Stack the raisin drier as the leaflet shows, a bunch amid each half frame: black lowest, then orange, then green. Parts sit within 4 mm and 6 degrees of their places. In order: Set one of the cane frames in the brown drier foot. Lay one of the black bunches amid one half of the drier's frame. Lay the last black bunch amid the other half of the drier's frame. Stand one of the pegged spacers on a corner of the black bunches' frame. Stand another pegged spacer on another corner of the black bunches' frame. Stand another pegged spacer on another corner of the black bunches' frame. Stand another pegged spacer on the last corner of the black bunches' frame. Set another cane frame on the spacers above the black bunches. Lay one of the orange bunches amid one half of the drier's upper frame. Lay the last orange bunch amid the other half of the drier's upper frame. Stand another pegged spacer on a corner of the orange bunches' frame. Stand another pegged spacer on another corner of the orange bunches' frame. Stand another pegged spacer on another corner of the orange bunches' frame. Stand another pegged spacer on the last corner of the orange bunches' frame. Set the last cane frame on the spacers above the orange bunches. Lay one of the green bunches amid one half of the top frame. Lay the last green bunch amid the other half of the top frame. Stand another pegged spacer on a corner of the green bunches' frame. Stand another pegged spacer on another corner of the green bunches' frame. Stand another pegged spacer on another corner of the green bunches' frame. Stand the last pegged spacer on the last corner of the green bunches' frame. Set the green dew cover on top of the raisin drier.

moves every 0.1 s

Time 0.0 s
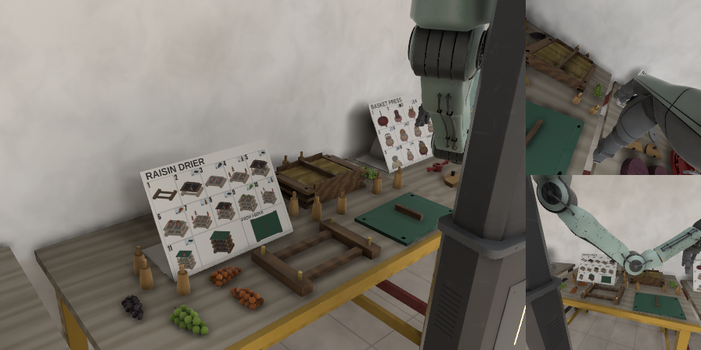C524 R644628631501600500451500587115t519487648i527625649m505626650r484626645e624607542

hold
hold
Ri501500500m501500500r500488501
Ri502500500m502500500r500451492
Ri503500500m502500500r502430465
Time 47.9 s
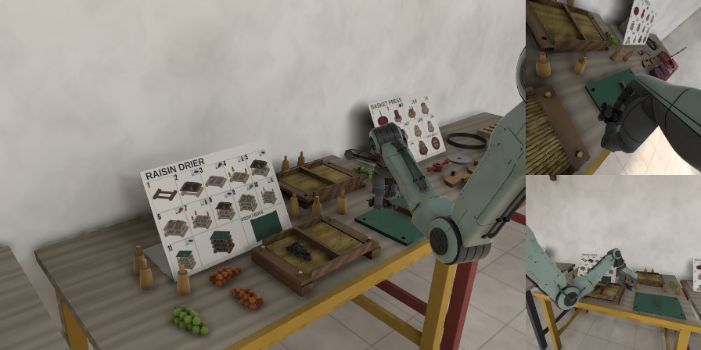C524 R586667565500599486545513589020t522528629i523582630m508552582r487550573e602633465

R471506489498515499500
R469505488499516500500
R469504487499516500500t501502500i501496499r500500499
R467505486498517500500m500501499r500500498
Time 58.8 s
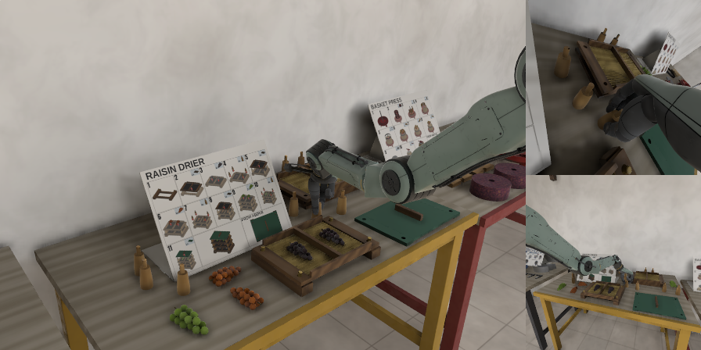C524 R544684597501600499527500596020t519535649i531574650m508575650r487548576e581611492

Rr500500497
Rr500500497
Rr500501497
hold
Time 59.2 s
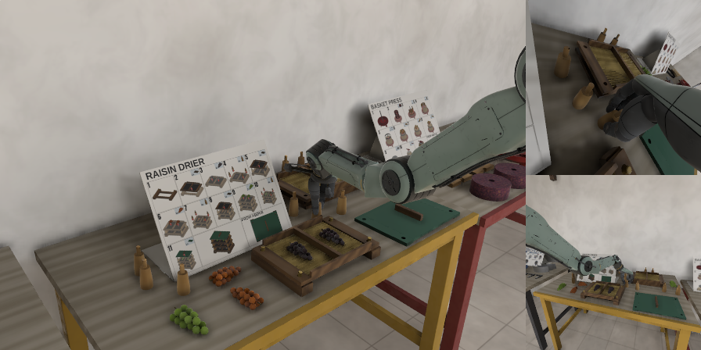C524 R544684597501600499527500596020t519535649i531574650m508575650r487549572e581611492

R500494500r500501497
R501484500
R503476496
R507472489500498500500r500501498
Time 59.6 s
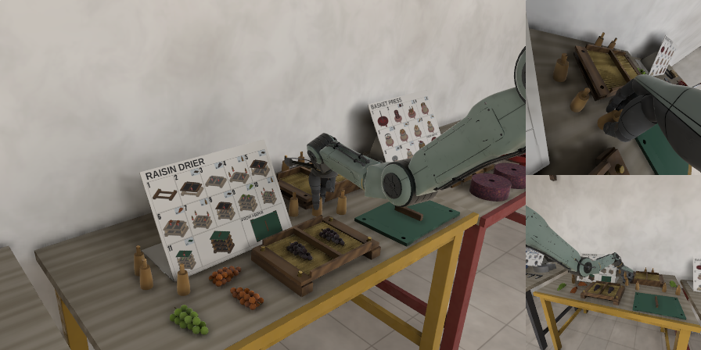C524 R545678597500600500528500596020t519535649i531574650m508575650r487550569e582613490

R510472484t502512497i499493498m499495498
R515478478499497500500t502513496r500502499
R519486472499495499500
R522492467499494499500i499492498
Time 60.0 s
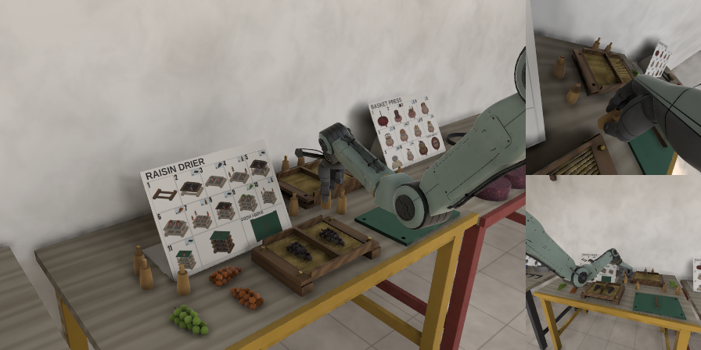C524 R551668588501600500522500597019t520536648i531574650m507575650r487552567e588622480

R524495461499494500500t501512497
R527497457499494500500
R528497457499494500500
R528497457499493500500
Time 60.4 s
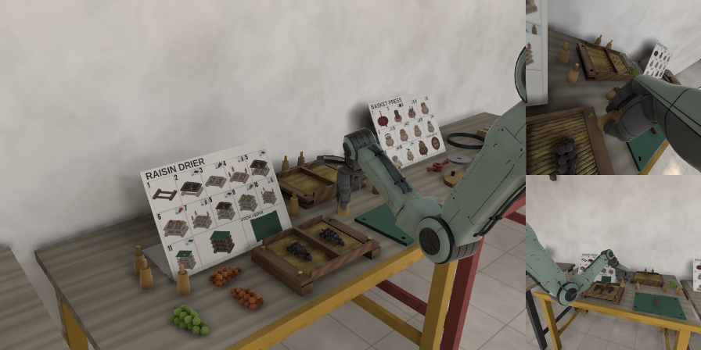C524 R562665570500600500513500599019t520536648i531574650m507575650r487552567e598633463

R529498457499493499500
R527500459499494499500
R523502464499495500500
R518505472499496500500
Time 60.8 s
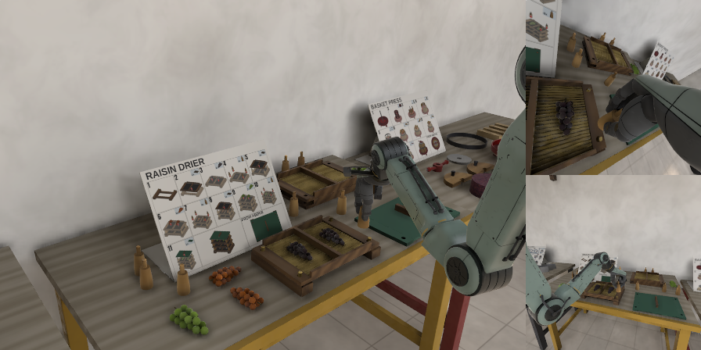C524 R574665552501600501504499600019t520536648i531574650m507575650r487552567e607638446

R511509483
R506511492499499499500
R502509498
R500505500
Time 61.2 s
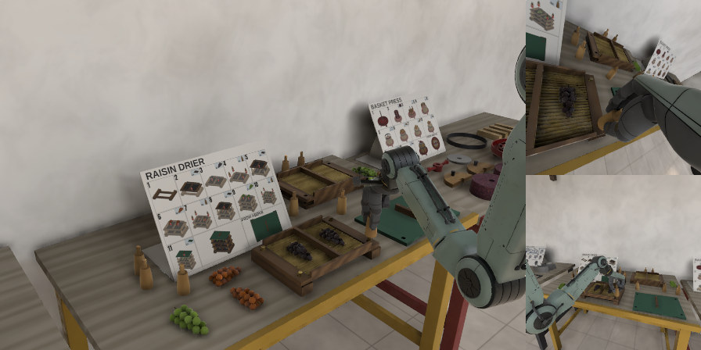C524 R577669547501600500502500600019t520536648i531574650m507575650r487552567e609639440

R500502500
hold
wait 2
R499500500
R498501500
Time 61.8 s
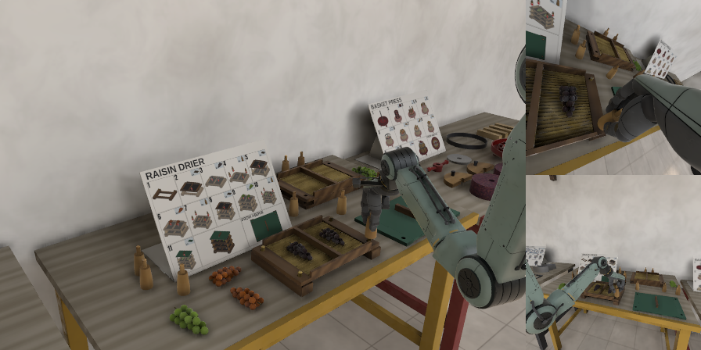C524 R577669547501600500502500600019t520536648i531574650m507575650r487552567e609639440

R498503501
R499505501
R500506500
R501506499t502512497m500494497
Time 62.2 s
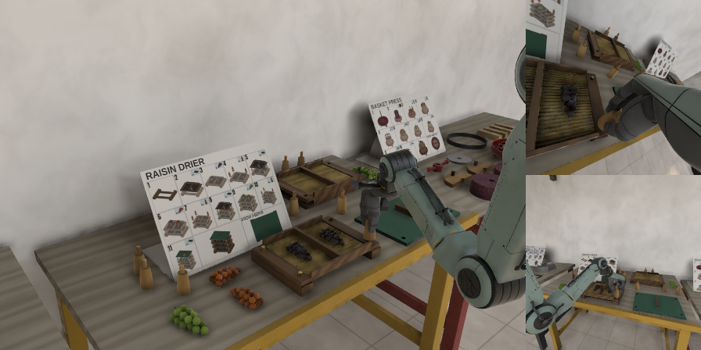C524 R576671547502600500502500600019t520536648i531574650m507575650r487552567e609639440

R501505500500500501500
R500505500
R500505500
R500504500
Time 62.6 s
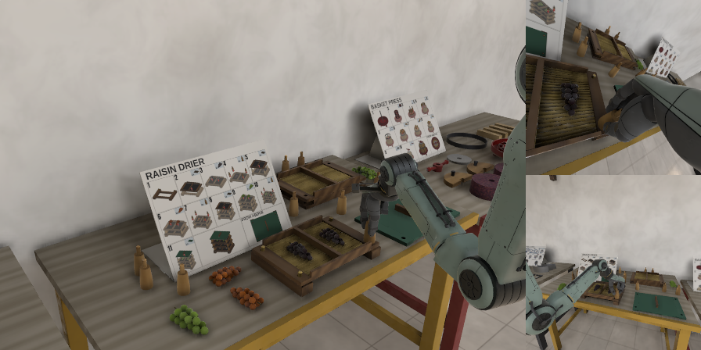C524 R577673547501600500502500600019t520536648i531574650m508575649r487552567e610640439

hold
hold
Rt501506499i499496499m500498499
R500501500t501500500i500499500m500499500
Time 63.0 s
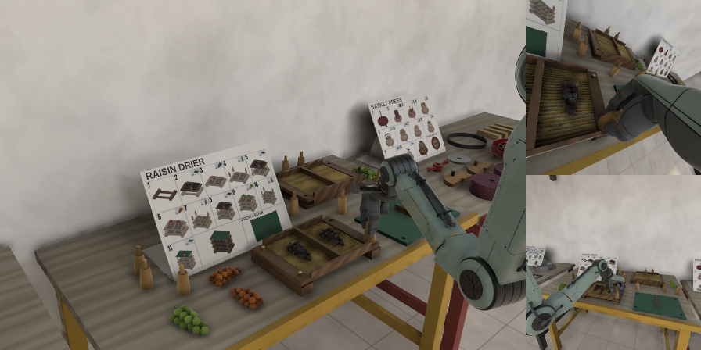C524 R577674547501600500502500600020t520535649i531574650m508575649r487552567e610640439

Rt500499500i500501500m500501500
R499501500i500501500
Rt500500499i500501500m500501500
Rt500499500i500502500m500501500
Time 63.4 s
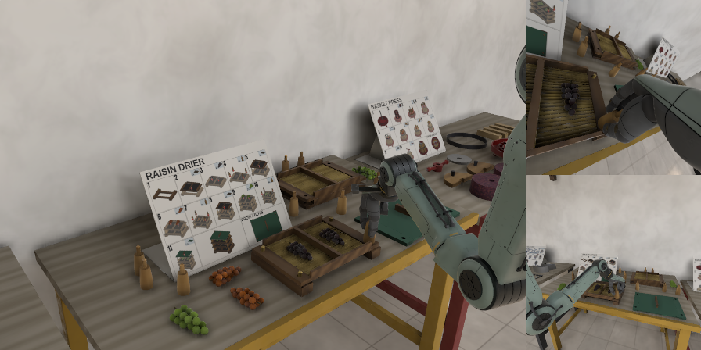C524 R576674547501600500502500600023t520533648i531575650m508576649r487552567e610640439

Rt500496500i500506500m500505500r500500501
R500498501t500492500i500509500m500510500r500498505
R499491501t500495500m500507501r500499506
R497483501t500498500r500499506
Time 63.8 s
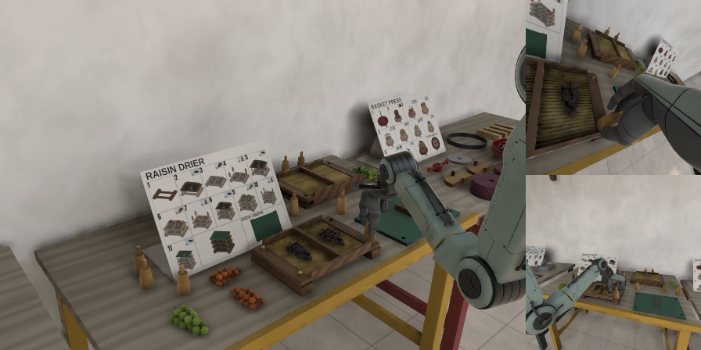C524 R576671548501600500502500600038t520527648i531584650m508585650r487551573e610639440

R487478502500499500500r500499506
R475479503500498500500m501500500r500498505
R463488504499498499500r500498504
R455497505499497500500r500499502
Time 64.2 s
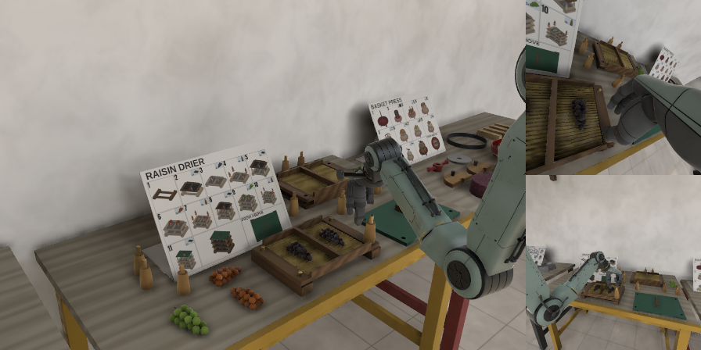C524 R564664549501600499499501600038t520527648i531584650m508585650r487548579e606638446

R452502506500497500500
R452503507500497500500
R452503507500497501500
R453504506500497501500
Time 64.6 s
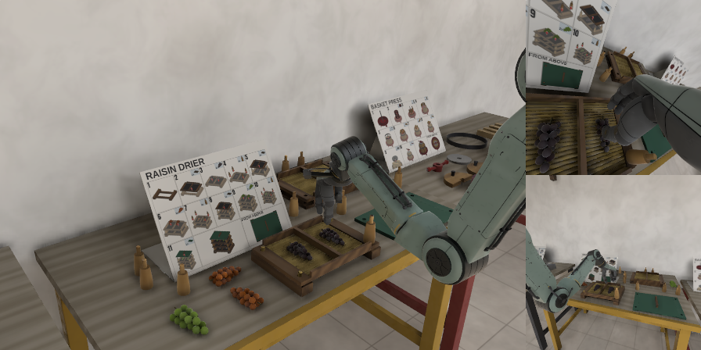C524 R542666552501600499495501600038t520527648i531584650m509585650r487548579e597635454

R458505505
R465504504501498501500
R476503503
R486502501
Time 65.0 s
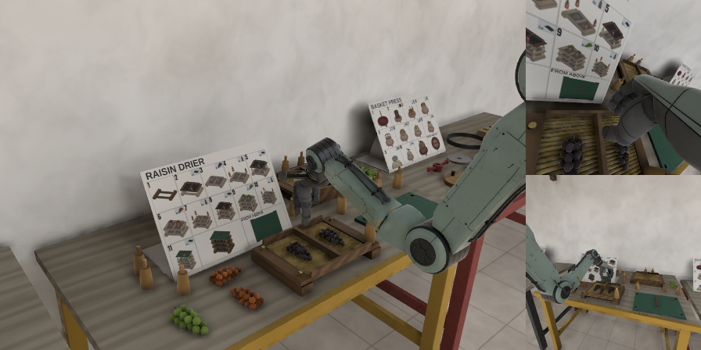C524 R529668554501600500492500600038t520527648i531584650m509585650r487548579e589632459

R494500501
hold
R500500500500499500500
hold
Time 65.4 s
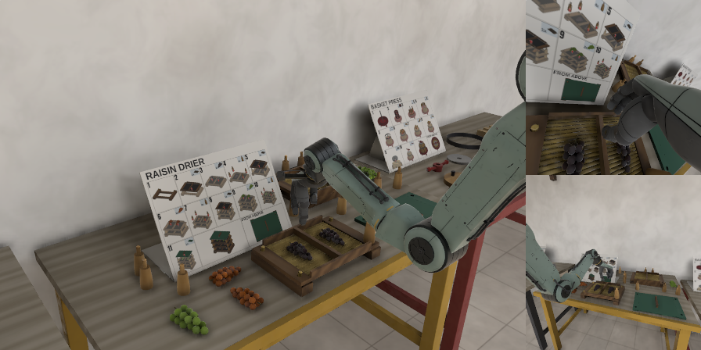C524 R528667554501600500492500600038t520527648i531584650m509585650r487548579e589632460

hold
B500500499
B500500493
B500500481
R501500500 B500500467
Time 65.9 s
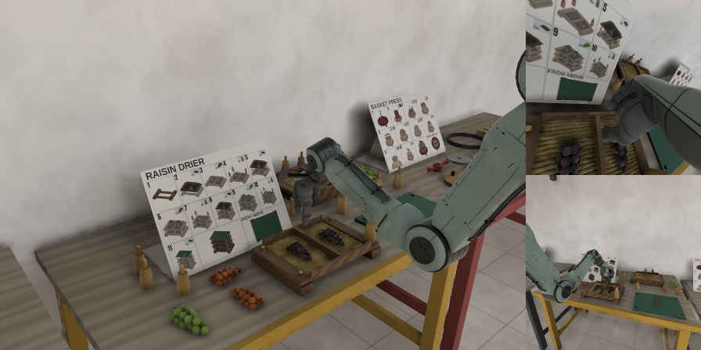C524 R531667556501600500494500600038t520527648i531584650m509585650r487548579e590632460

R502500501 B500500456
B500500449
B500500444
R500500500500501500500 B500500444
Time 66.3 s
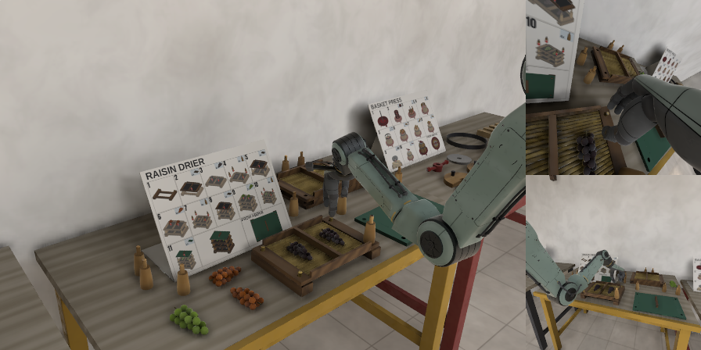C524 R555668568501600500509500600038t520527648i531584650m509585650r487548579e598632465

B500500447
B500500453
B500500461
B500500473
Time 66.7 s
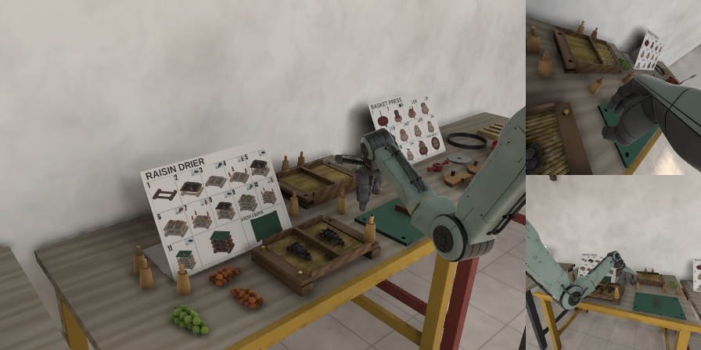C524 R578668576501600499524500597038t520527648i531584650m509585650r487548579e606632468

B500500487
R498500499500499500500 B502500497
B509500499
B517500498
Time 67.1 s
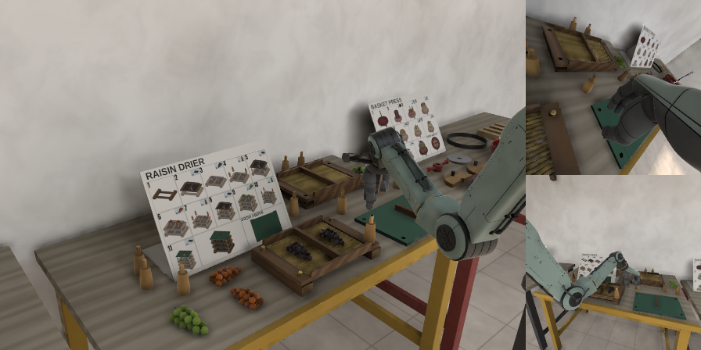C524 R582667578501600500526500597038t520527648i531584650m509585650r487548579e607632470

B525500496
B532500495
B539500494
B545500492
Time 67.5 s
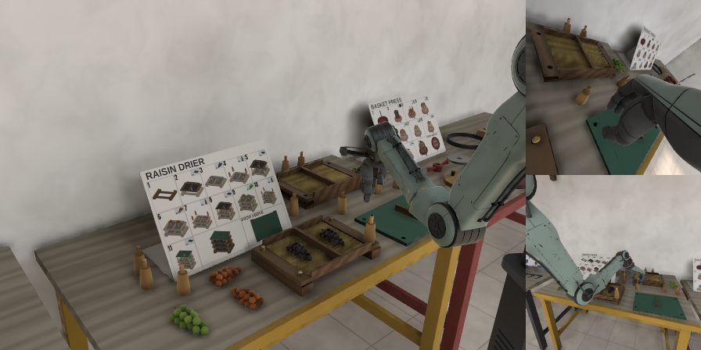C524 R583667593501600500527500596038t520527648i531584650m509585650r487548579e606632483

B550499490
B555499490
B559500491
B561500491
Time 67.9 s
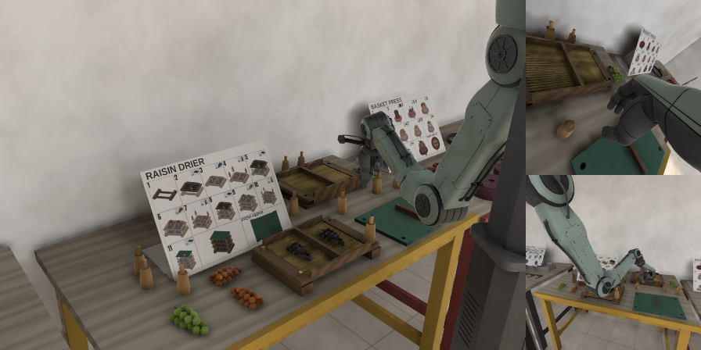C524 R586667618501600500530500595038t520527648i531584650m509585650r487548579e606632507

B561499488
B562499488
B561499491
B559500491
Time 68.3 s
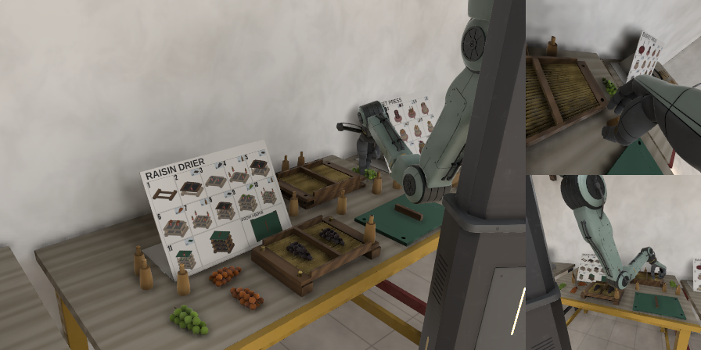C524 R590668646501600499533500594038t520527648i531584650m509585650r487548579e607632535

B556500491
B552499490
B547499491
B542500494
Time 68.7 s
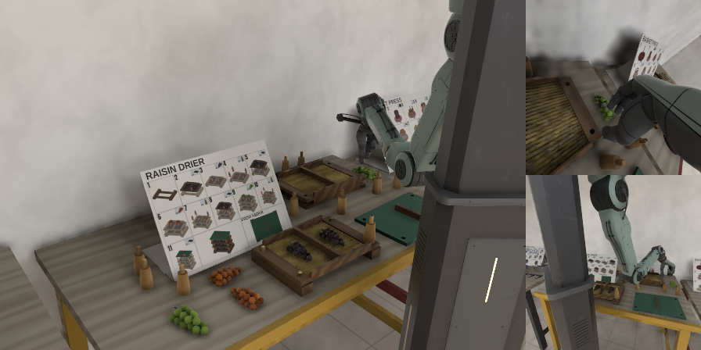C524 R594668670501600499536501593038t520527648i531584650m509585650r487548579e608632558

B535500496
B528500495
B520500496
B512500497
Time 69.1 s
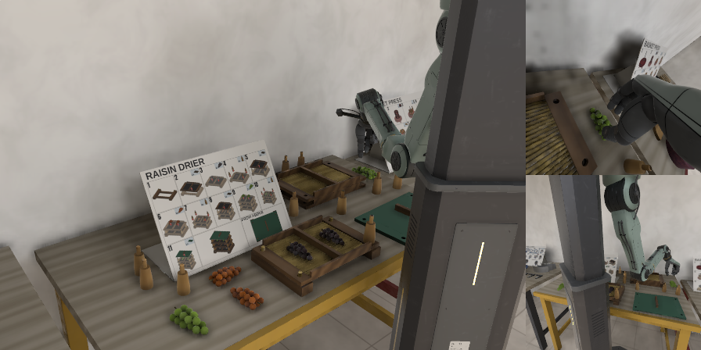C524 R596668683501600499537501593038t520527648i531584650m509585650r487548579e608632571

hold
hold
hold
hold
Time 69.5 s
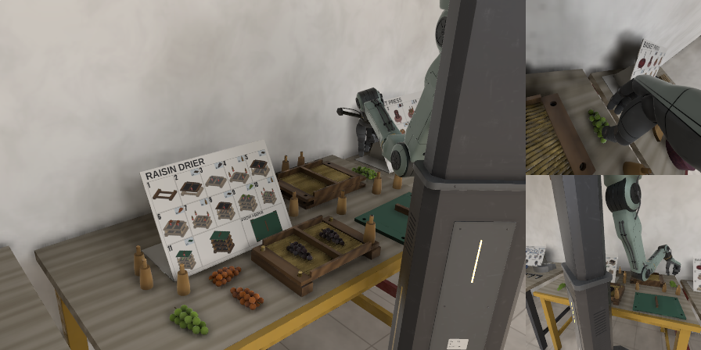C524 R597667684501600499537500593038t520527648i531584650m509585650r487548579e608632572

hold
R490499503
R478498505500499500500
R464497507500498500500
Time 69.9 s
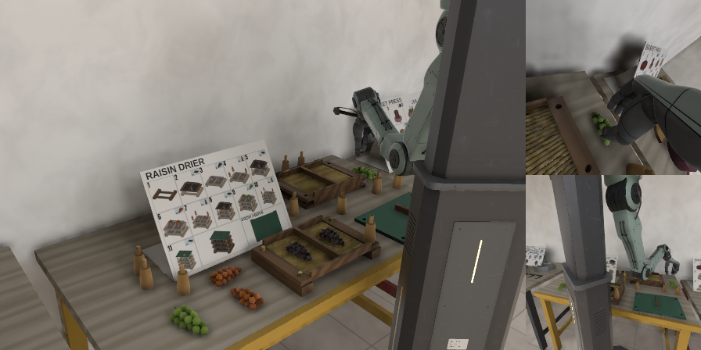C524 R592667685501600499537500593038t520527648i531584650m509585650r487548579e607631574

R455497509500497500500
R451495510500497500500
R450495510500497500500
R450494511
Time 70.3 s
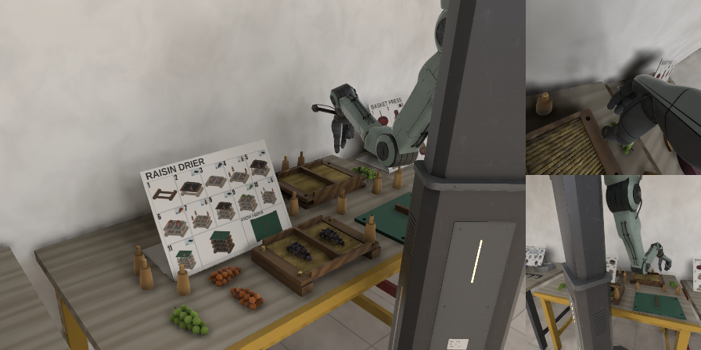C524 R571665689501600499533500594038t520527648i531584650m509585650r487548579e598627581

R449495512500498500500
R448496511500497500500
R450498509500497501500
R456502508501497501500
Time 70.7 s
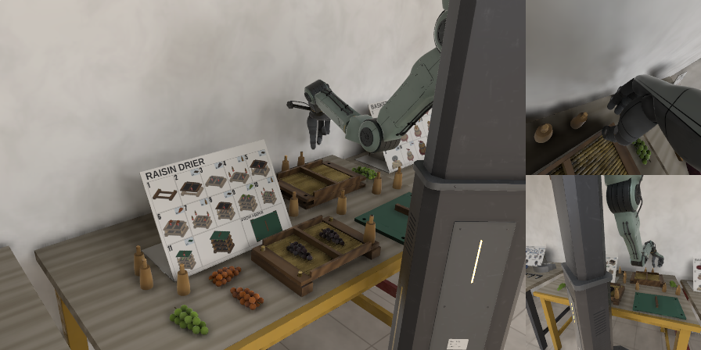C524 R549664694501600498530501595038t520527648i531584650m509585650r487548579e586618589

R465505507
R481508504
R494510501500499501500
R501507500
